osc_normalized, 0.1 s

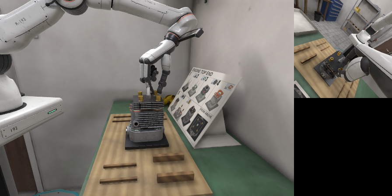R 609 186 1007, 0 0 -100, -83 -55 0, 2, tips 21 50 177, 22 83 178, 9 62 105, -14 57 93, -30 56 85. Base. Camera 686 -410 1144, -18 94 -28, 98 18 -1

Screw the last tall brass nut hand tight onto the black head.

[0.001, 0.002, 0.000, 0.008, -0.005, -0.261, 1.00, 0.000, 0.000, 0.000, 0.000, 0.000, 0.000, 0.000, 0.000, 0.000, 0.000, 0.006, 0.004, 0.000, 0.000, 0.000, 0.000, 0.000, 0.000]
